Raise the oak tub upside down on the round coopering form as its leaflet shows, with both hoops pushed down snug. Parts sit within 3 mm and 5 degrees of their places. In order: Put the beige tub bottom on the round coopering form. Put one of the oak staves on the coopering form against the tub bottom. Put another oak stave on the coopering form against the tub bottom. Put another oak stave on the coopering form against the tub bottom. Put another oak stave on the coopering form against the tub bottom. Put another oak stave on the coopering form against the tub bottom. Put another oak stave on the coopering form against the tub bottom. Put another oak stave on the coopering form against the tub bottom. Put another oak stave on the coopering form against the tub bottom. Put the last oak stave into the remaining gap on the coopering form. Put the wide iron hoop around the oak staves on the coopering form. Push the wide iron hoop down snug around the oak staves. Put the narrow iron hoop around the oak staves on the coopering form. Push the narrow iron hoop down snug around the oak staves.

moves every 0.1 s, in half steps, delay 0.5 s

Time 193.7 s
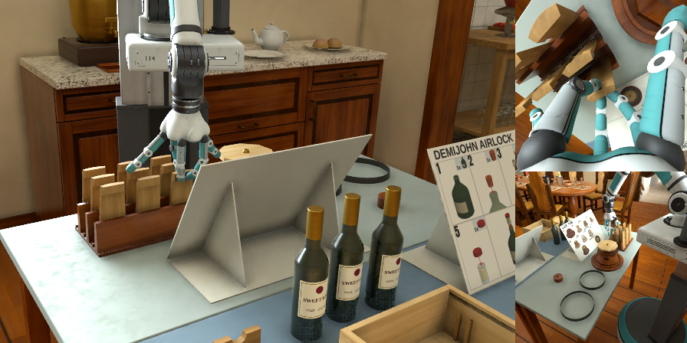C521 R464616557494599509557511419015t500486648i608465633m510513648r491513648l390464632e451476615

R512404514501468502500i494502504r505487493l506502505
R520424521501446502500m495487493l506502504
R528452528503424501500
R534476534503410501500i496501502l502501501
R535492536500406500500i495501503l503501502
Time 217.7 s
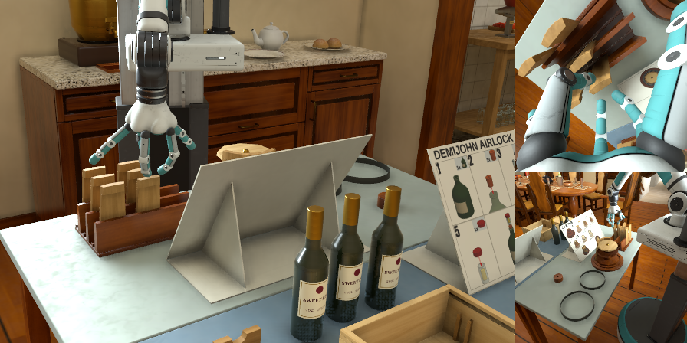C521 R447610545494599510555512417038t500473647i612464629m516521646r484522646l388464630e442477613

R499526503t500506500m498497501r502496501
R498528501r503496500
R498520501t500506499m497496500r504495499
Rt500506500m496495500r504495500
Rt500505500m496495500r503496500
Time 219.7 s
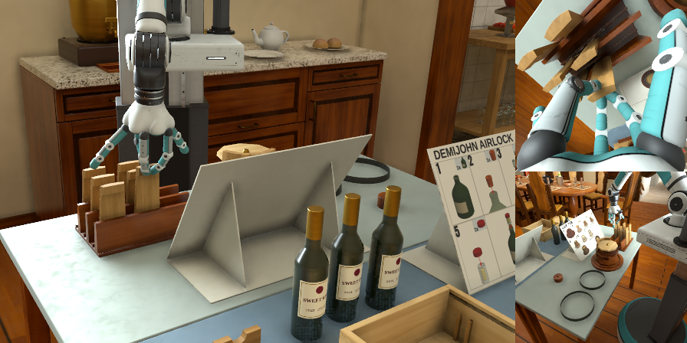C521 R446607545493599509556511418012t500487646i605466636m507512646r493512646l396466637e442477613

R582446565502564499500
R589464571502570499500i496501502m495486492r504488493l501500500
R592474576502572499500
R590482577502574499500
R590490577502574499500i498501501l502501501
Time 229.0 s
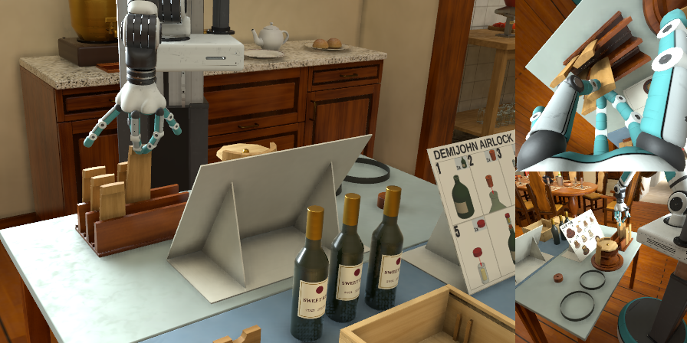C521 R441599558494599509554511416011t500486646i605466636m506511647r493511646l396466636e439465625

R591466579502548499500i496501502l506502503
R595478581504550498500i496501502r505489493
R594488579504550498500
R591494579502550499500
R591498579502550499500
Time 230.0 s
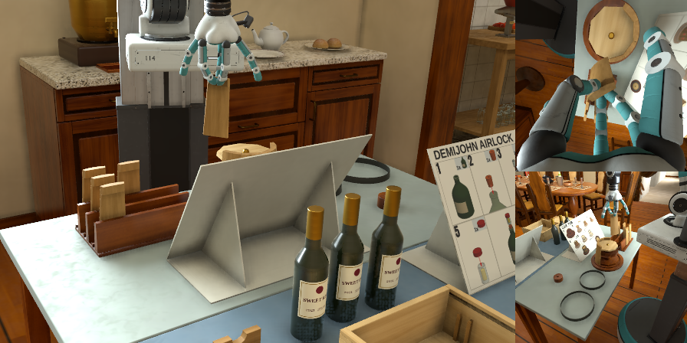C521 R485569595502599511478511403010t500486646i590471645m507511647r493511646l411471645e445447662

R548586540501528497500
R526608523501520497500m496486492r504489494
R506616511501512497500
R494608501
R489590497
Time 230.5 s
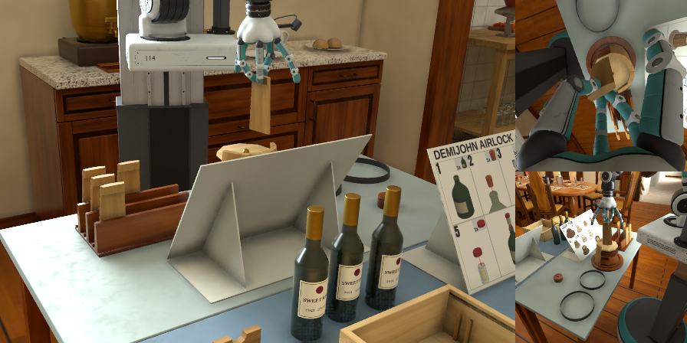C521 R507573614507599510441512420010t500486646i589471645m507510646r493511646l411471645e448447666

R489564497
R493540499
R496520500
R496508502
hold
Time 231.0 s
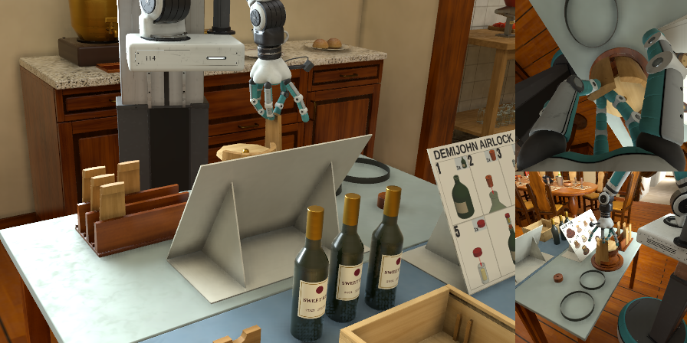C521 R513602619509599509429513431010t500485646i589471645m507510646r493510646l411471645e467456651

Rt500517490m497485492
R498498501
hold
R497498499499500498500
R495496496497500495500
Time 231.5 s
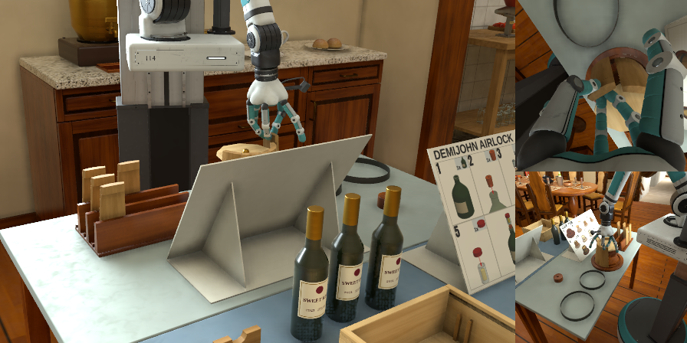C521 R512611619509599509429513430010t500485646i589471645m507510646r493510646l411471645e470459647

R491496491496500493500
R485498488t500517489r503489494
R485500488
R488502490
R493504495
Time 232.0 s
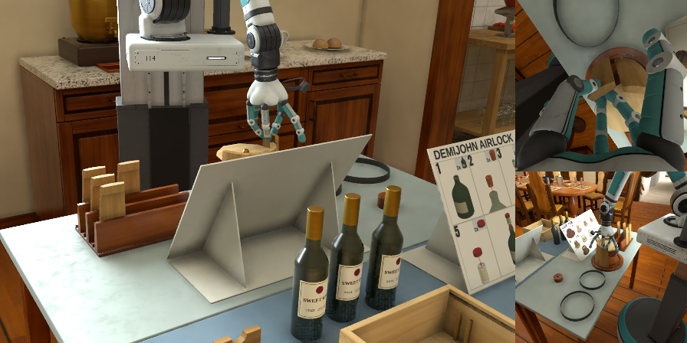C521 R512611619510599509429513430010t500485647i589471645m507510646r493510646l411471645e470459647

R496510497
R497514499
R498512501
R498506501
Rm498485492r502489494
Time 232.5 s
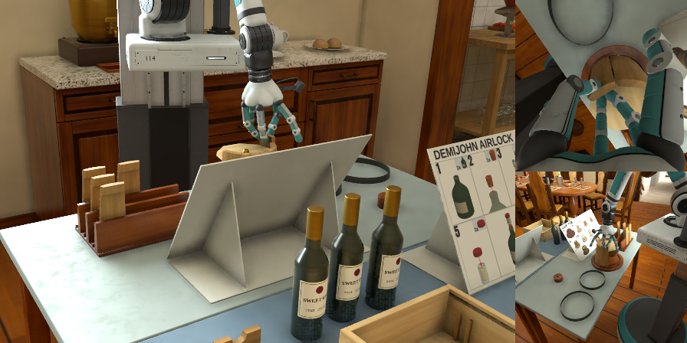C521 R510611616513599507430514430010t500485646i589471645m507510646r493510646l411471645e468459646

hold
hold
R496500502t500516490m495489493r503491495
Rt500507496m499494497r501495498
R498500501t500499500m501500500r499500500
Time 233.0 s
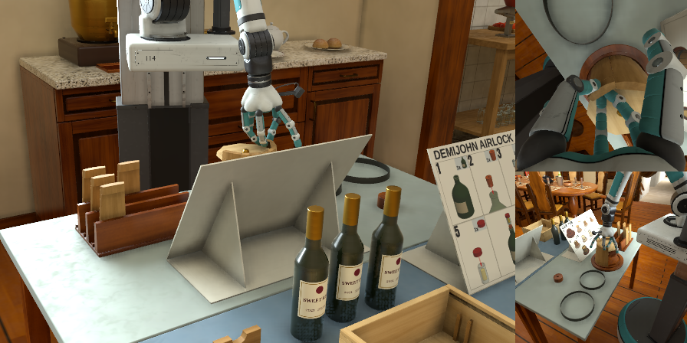C521 R510614615513599507430514430010t500485646i589471645m507510646r493510646l411471645e470461644

R497498499m501500500
R495488498500498500500m501501500r499501500
R488474495500494500500t500500499
R467460484498484501500t500499500i502499499m502502500r499502500l498500499
R443454469498472501500t500495499i506498497m504505500r497505500l494498497
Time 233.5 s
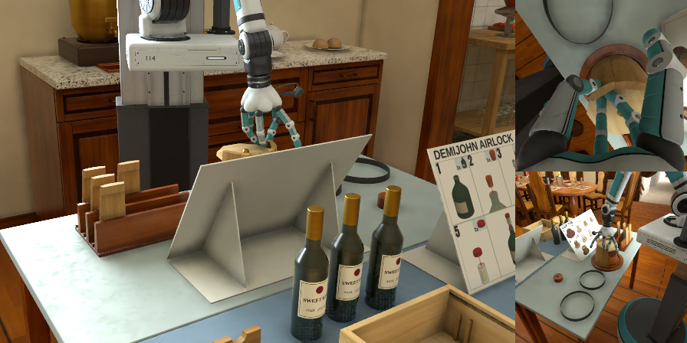C521 R510614615513599507430514430012t500484647i589471645m507510646r493511646l411471645e470461644

R417460453501460502500t500492500i514495492m506508500r494508501l487496493
R400472442501450502500t500491500i516495490m506509500r493508501l487496492
R393482434499444503500t500495500i514495490l487496491
R390486433499444503500i509497493l489496491
R389494434499444503500i506498495r499502500l492497493
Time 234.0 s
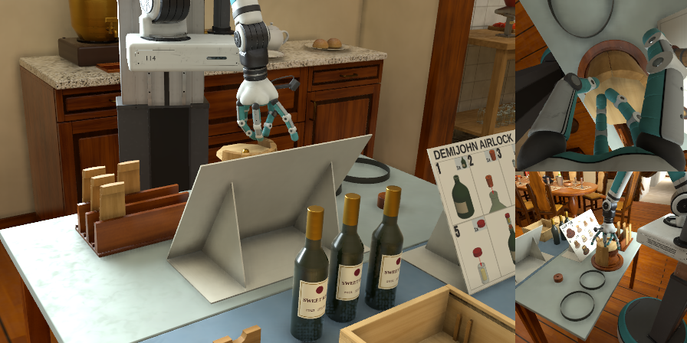C521 R505608612512599508436513424016t500482647i590471644m509512646r492512646l410471644e466458646

R386500433497442504500i504499496l495498496
R384504434497442504500
R384504434498442505500i502499498
R385508436497444504500i501500500
R390510438497446504500
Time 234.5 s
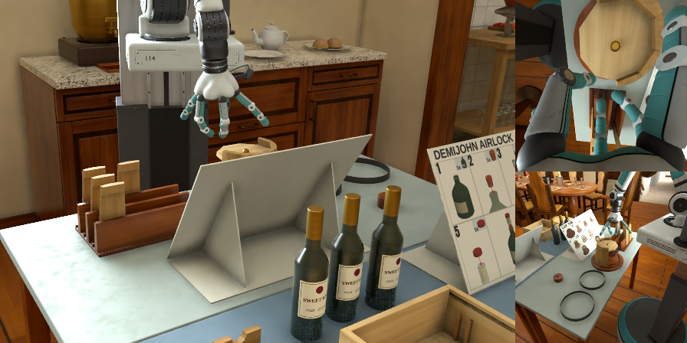C521 R478602596506599512478513403037t500473646i609465632m515522646r485521647l391464633e452456642

R405516444497450504500i500500501
R422520451497458504500
R444524466496472502500
R465526480498482501500i501499499l499500499
R482520491i502499498
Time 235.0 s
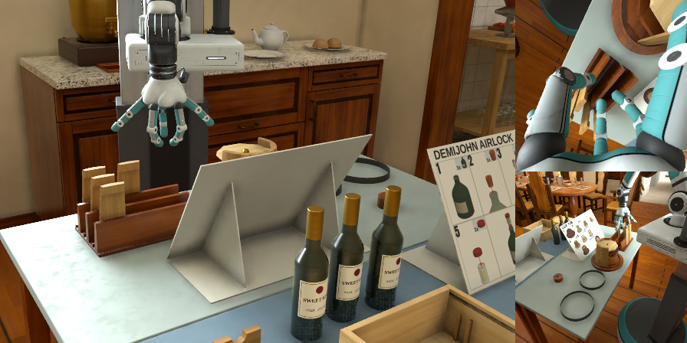C521 R447603578499599512530512405038t500473646i613464629m516522647r484522647l388463630e442459632

R492510497
R497502499498498501500i501500499
R500500500
hold
hold
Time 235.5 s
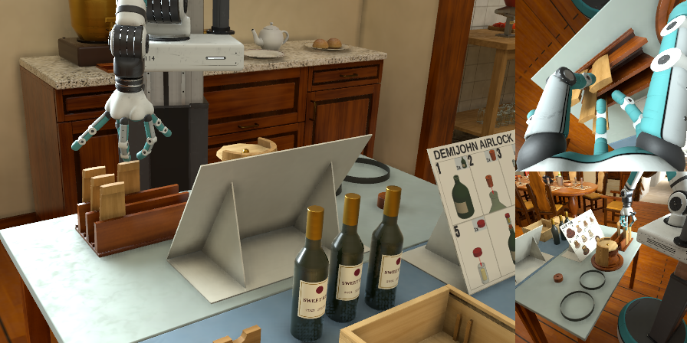C521 R431610568494599510556511418038t500473646i612463630m516522647r484522647l387463629e435466623

R499512503t500501500m499499500r501498500
R499524503t500504500m497496500r503496500
R501526502t500504500r503496500
R500520500t500504500m497496500r503496500
R499510503t500504500m497496500r503496500
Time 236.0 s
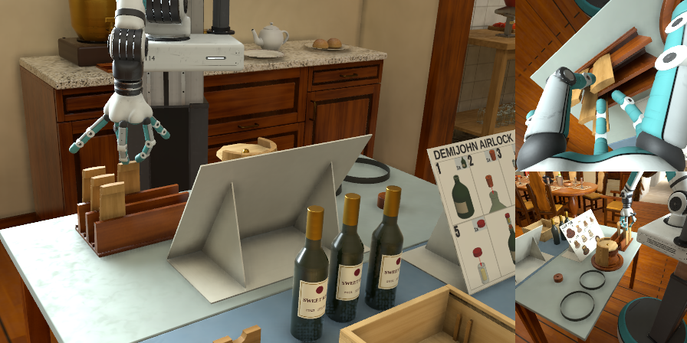C521 R431610567494599509557511419038t500473646i613463629m516522647r484522647l387463629e435466623

Rt500504500m497496500r503496500
Rt500504500m497496500r503495500
Rt500504500m497495500r503495500
Rt500504500m497495500r503495500
Rt500505500m497495499r504495499
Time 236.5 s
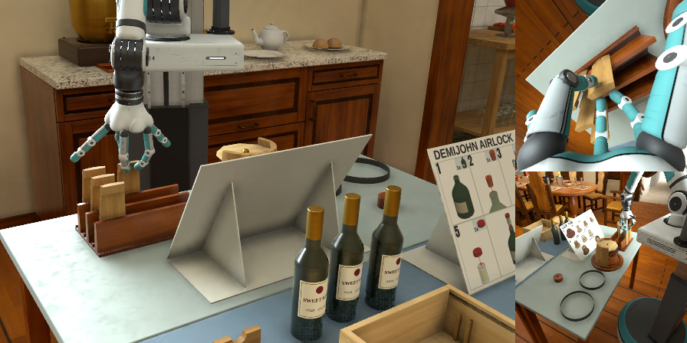C521 R431616567494599509557511419026t500478646i613463629m512517647r488517647l387463629e435470619

Rt500499500m496495499r501499499
R498496501t500505497i499500501m497496497r503495497l501501501
R498488501t500512493i495501504m495492494r506491494l505502505
R501468502500502500500t500518489i494502505m493489491r508488491l506502505
R503440505t500516490i494502505m493489492l506502505
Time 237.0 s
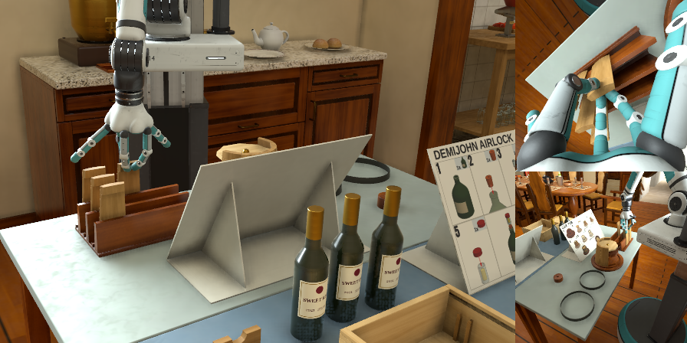C521 R431616567494599509557511419015t500483647i613463629m509512647r491512648l387463629e435469619

R511410512500504500500t500516491i494502505l506502505
R525390521500508500500i494502505r506488493l506502505
R539386536500512500500i494502504l506502505
R557394552500516500500i494502504l506502504
R570412565502520499500i494502504
R582432574503524501500i493502504m494489493
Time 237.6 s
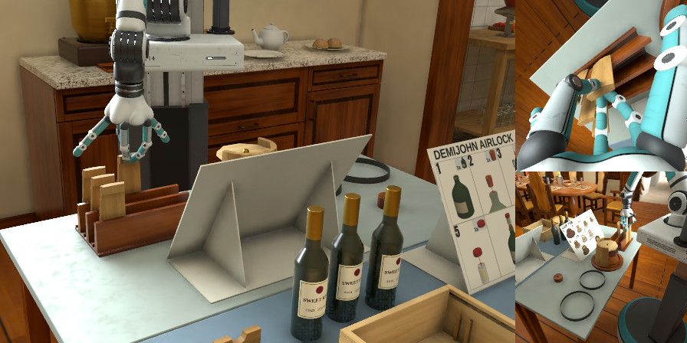C521 R432607568494599509556511418010t500485646i607465634m507510646r494510646l393466634e435463627

R588454582503528501500i493502504l504501502
R594472588502530499500i495502503l505501503
R599486593504530498500t500516490i496502502m495488493l505501503
R599492593504530498500
R597498594503530496500
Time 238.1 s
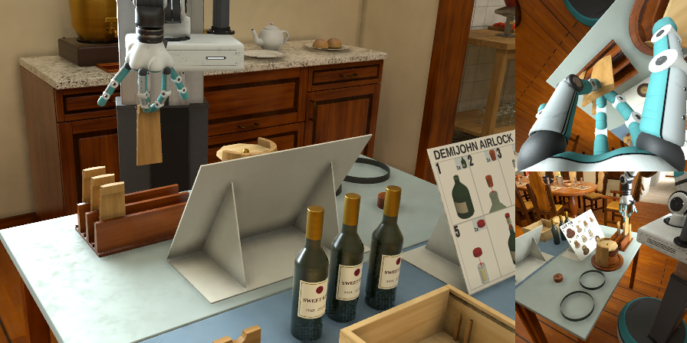C521 R444582579495599509546510412010t500485646i599468640m507510646r493510646l401468641e439451648

R597502594501530497500i498500501r505488493
R595514590502528499500
R590532581504526498500
R577560566503524496500
R555590541503518496500
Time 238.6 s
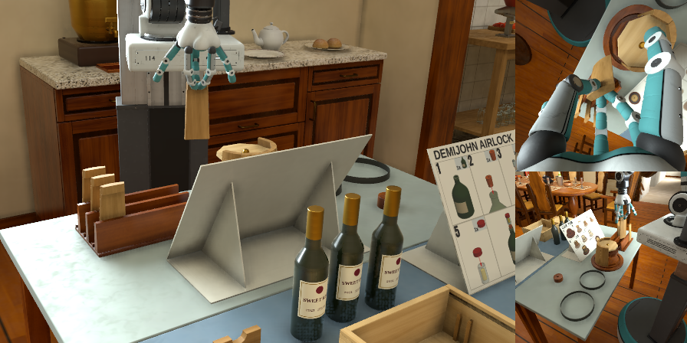C521 R472574605497599511517512402010t500485646i590471645m507510646r494510646l407469644e441446669

R532606517501512497500
R514608497
R503596489501502497500
R497572490m495488493r504487493
R497546495
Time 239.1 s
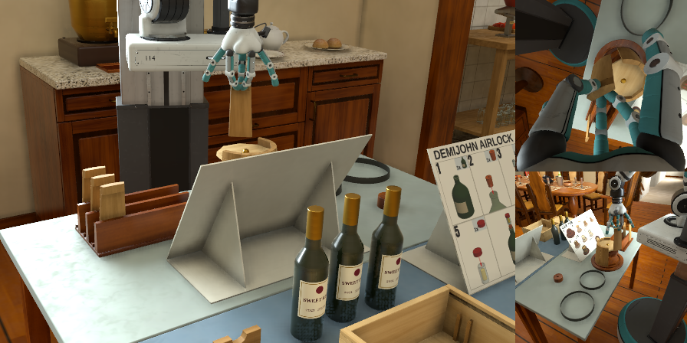C521 R496584626500599512494512401010t500485646i589471645m507510646r493510646l407470644e450447665

R497524499
R496510502
hold
R498500501
hold
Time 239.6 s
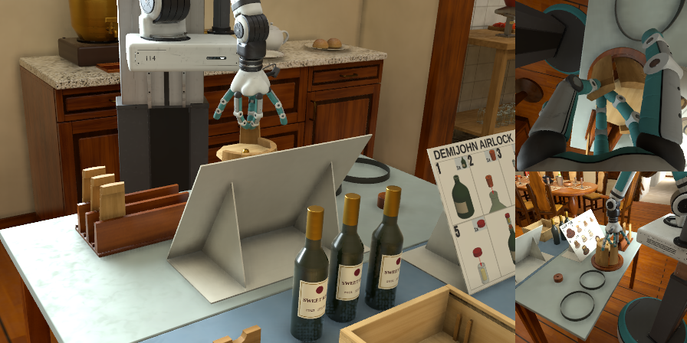C521 R499607625501599513490513401010t500485646i589471646m507510646r493510646l407470644e464455651

hold
R498498496499498503500
R499498494499496507500m496488493
R500498487498496505500
R500500482
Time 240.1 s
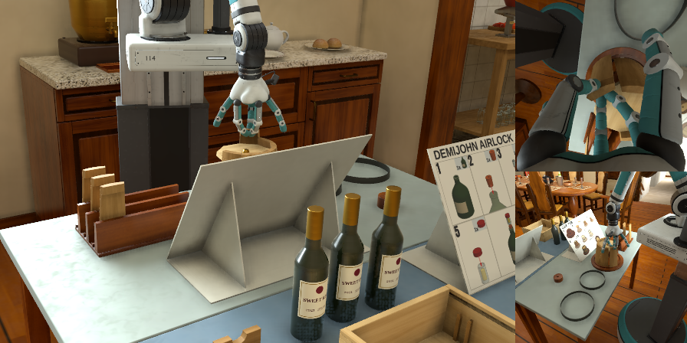C521 R499611625501599513490513401010t500485646i589471646m507510646r493510646l407470644e466457649

R497500486r503487493
R497502490
R498508496
R498514501
R498514501m497487493
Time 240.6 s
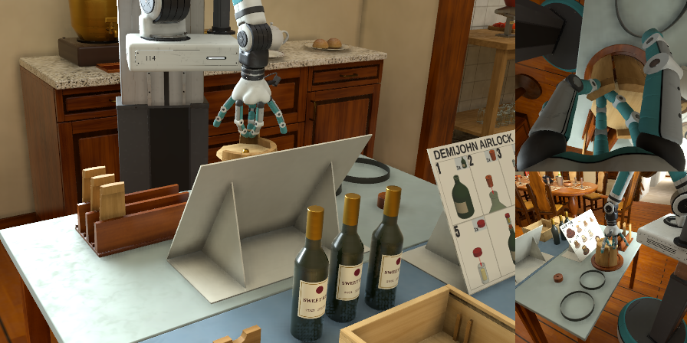C521 R499611622498599512492512401010t500485646i589471646m507510646r493510646l407470644e467458648

R498510501
hold
hold
R497502504t500513493m497491495r503490495
Rt500504498m499497499r501496499
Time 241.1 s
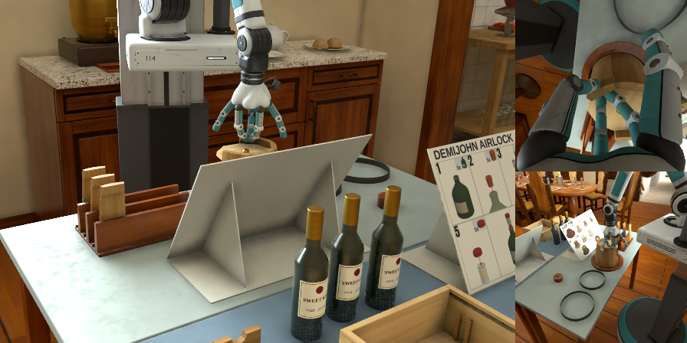C521 R499614620498599512492512401010t500485646i589471646m507510646r493510646l407470644e469460645

R498504501t500499500m501500500r499500500
R496502502m501500500
R493490499t500500499m501501499r499501499
R486476494500498500500t500500499
R464468478500492500500t500498500m502502500r498503500
R439466462500486500500t500493500i508498496m505507500r495507500l493498496
R419472445499482498500t500490500i513496492m507509501r493510500l488496492
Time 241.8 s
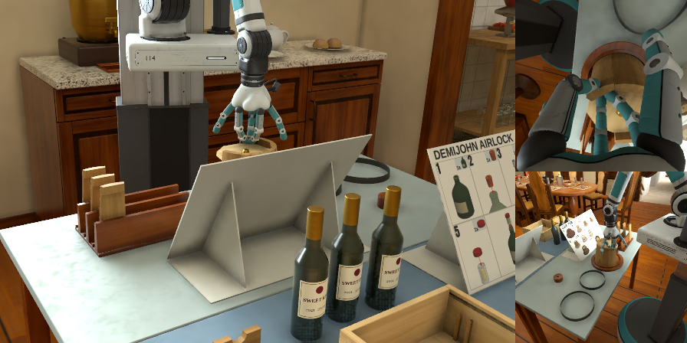C521 R500614620498599512492512401012t500483647i589471646m507510646r493510647l407470644e470460644

R404480433499480498500i518494488m506508501l489497492
R396488426500478500500t500497501i513496491l490497492
R395492424500476500500i510497492l490497492
R396494419498476501500t500501500i507498494m501501500
R395494417498476501500
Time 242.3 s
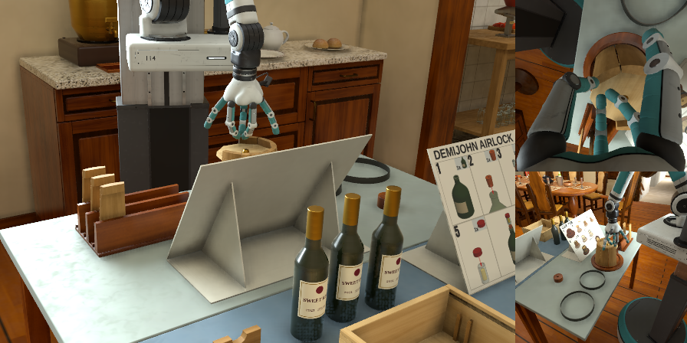C521 R490608614498599512499512401023t500478646i593470644m511515646r489515646l404468642e460456645

R396496419498476501500l498499498
R398498422498476501500l499500499
R399500424498476501500
R399502424499476503500
R397504425499476503500
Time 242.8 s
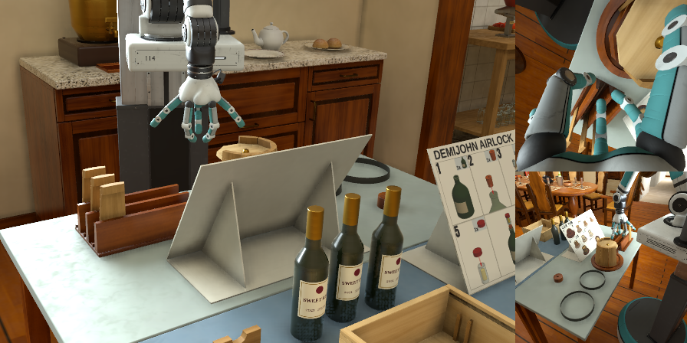C521 R466606595497599511518512402037t500473647i610464632m515521647r485521646l389464631e450457639

R398508427500478500500
R407510436500480500500
R422510446498482501500
R446510461498486501500
R464512474498492501500
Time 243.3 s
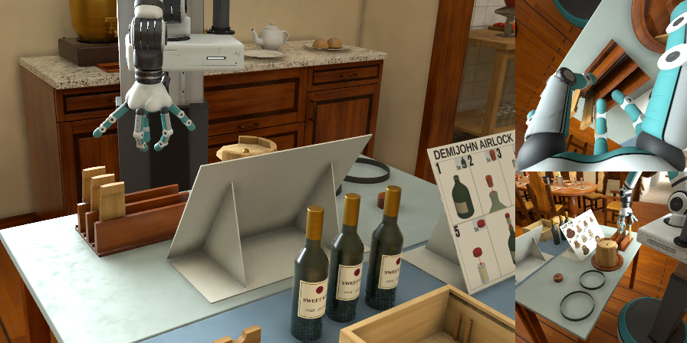C521 R439606574495599510540511409037t500473646i612464629m516522647r485521646l387464629e438462629

R482512487498496501500
R494508497
hold
hold
hold
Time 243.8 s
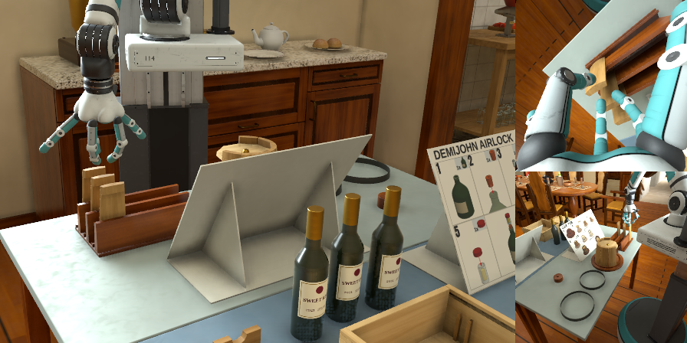C521 R416608558494599510555511417037t500473646i612464629m516522647r485521646l387464629e428470619

hold
hold
hold
R501498502
hold
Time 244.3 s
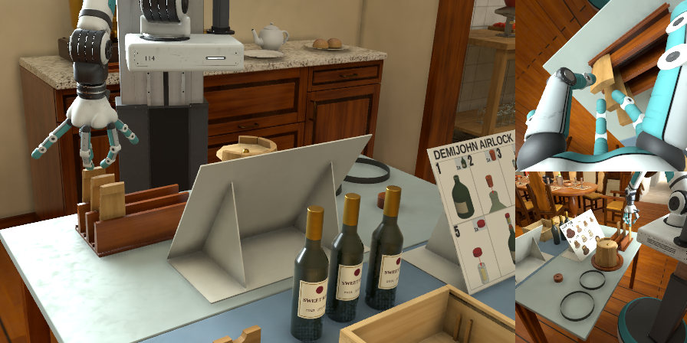C521 R414610556494599509557511418037t500473646i612464629m516522647r485521646l387464629e427472617

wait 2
R500512500t500503500m498497500r501498500
R500526500t500505500m497496500r502497500
R500528500m497496500
R498520501t500505500m497496500r502497500
Rt500505500m497496500r502497500
Rt500505500m497496500r502497500
R499498503t500505500m497495500r503496500
Rt500505500m496495499
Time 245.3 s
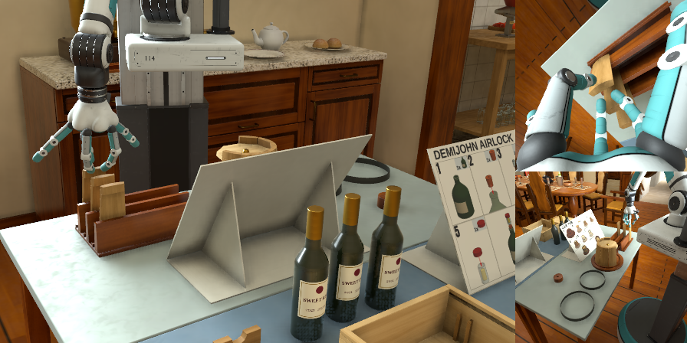C521 R414614556494599509557511418031t500477646i612464629m514519647r486520646l387464629e427474615

Rt500505500m496495499r503496500
Rt500500499m499499499r503496500
Rt500499499r503496500
R501496502t500505498m498496498r501498499
R499490503t500513495i497501503m495492496r503495496l504501504
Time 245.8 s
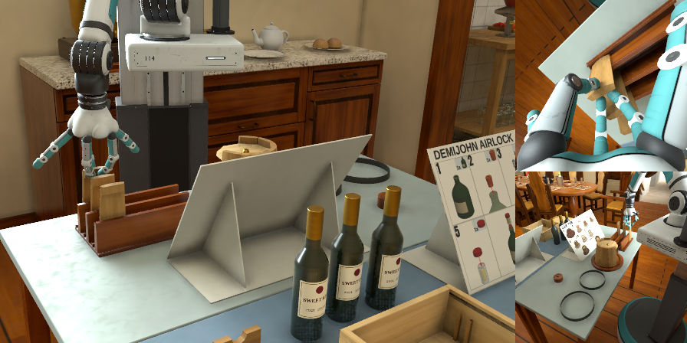C521 R414616556494599509557511418018t500484647i612464629m510513647r489515646l387464629e426475615

R504472507t500518491i495502505m492488493r506491493l506502505
R515450515t500518489i494502505m492486491r507489492l506502505
R533434532i494502505r506488492l506502505
R554434555i494502505m493485491l506502505
R571444575i494502504l506502505
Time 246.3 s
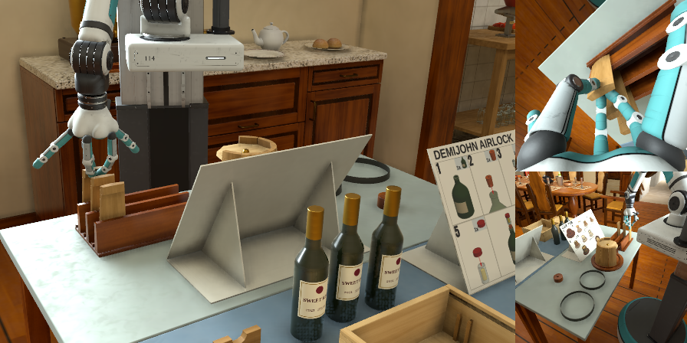C521 R414616556494599509557511418014t500484647i612464629m508512647r492512647l387464629e426475615

R582460588503500501500i494502504l506502504
R587474592i493502504
R590484593i493502504m494485491l503501502
R591490595i493502504l505501503
R589496596i493502503
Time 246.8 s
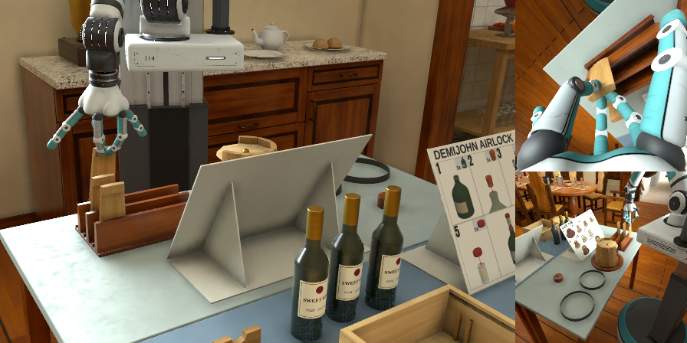C521 R421603562494599508557511418012t500487647i605466636m507512647r492512646l395466636e430465625

R590502593
R590506590
R590510590
R592518589504502498500
R591528579i499500501m495484491r504488493l501501500
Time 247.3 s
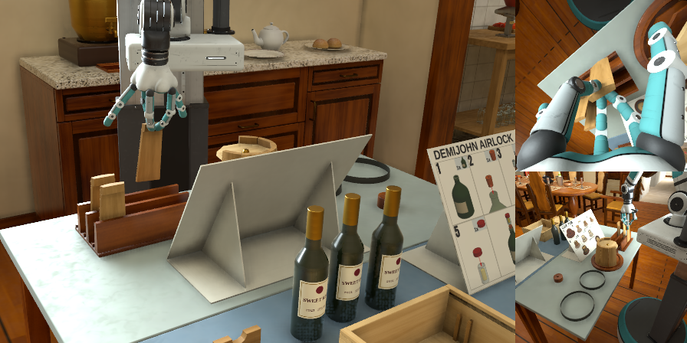C521 R445596587493599509557512418011t500487647i594469642m507512647r493512646l402468641e440454643

R580538562502500499500
R562542540l502501501
R539542518l503501501
R522534502
R508518498
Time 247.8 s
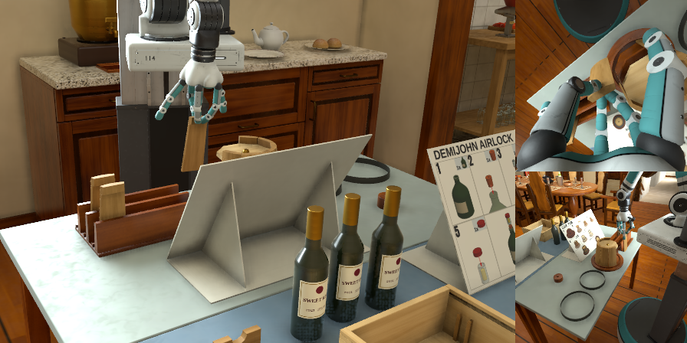C521 R472600613492599510556513418011t500487647i590471644m507512647r493512646l406469643e452451653

R502506499
hold
hold
hold
hold
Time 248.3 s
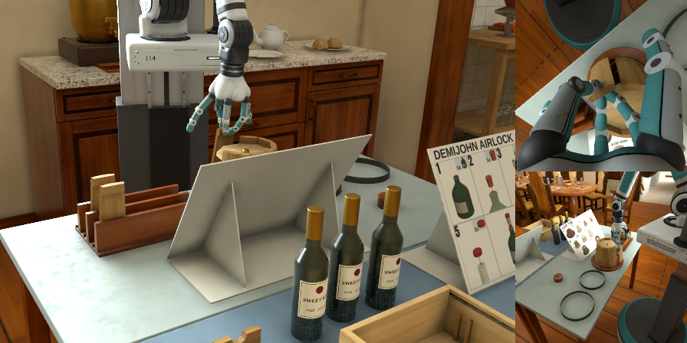C521 R484609620492599510556513418011t500487647i589471645m507512647r492512646l410471644e461455648

Rm496484492r503488494l501500501
R496500502
hold
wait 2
R502496499506500495500m497483491
R506496495509502491500
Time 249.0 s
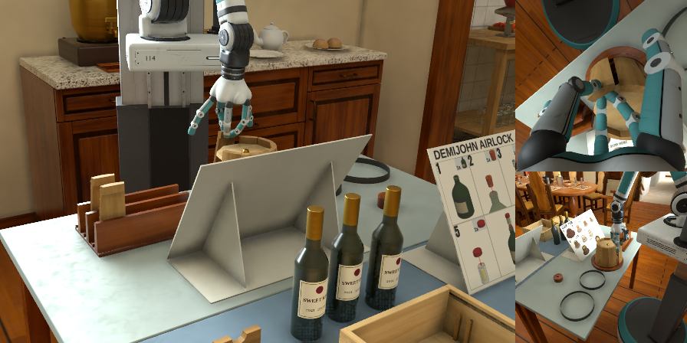C521 R485610620493599510556513418011t500487647i589471645m507512647r492512646l410471645e462456647

R508498489507502492500
R511500487
R511502490
R504504495
R499508498r502488494
R497512499
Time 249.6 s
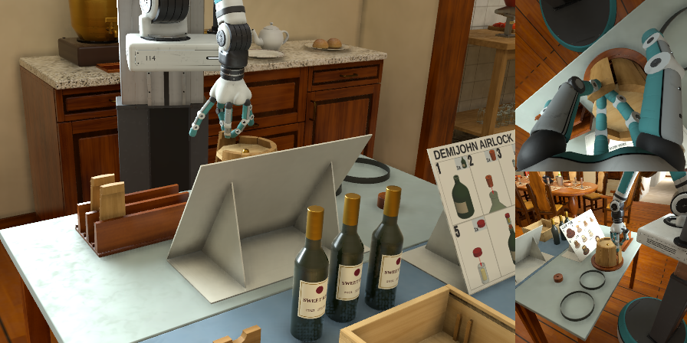C521 R486610620496599514556514418011t500486647i589471645m508511647r492511646l411471645e461456646

R498514501
R499512503
hold
hold
R496504502t501514493m498488494r502492496
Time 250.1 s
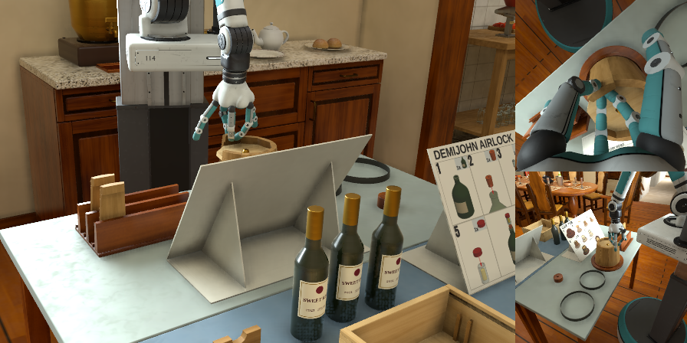C521 R488612617497599515556514418011t500486647i589471645m508511647r492511646l411471645e463458643

Rt500505498m499496498r500497499
Rt500499500m501500500r499500500
Rm501501500r499501500
R495492498t500500499
R485480490t500500499m501501500r499501500
R464472467498500501500t500498499m502502500r498502500
